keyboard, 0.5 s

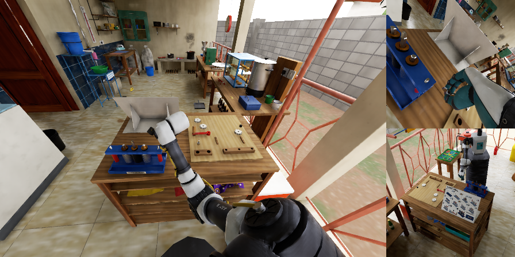R -103 480 493, 1 100 1, -41 -1 91, 9, tips 15 34 124, 24 59 125, 6 57 125, -10 43 56, -22 42 51. Base. Head -40 36. Camera 1432, 2 62 79, 100 -3 0

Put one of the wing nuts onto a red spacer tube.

> a48 r25 s22 q18 x9
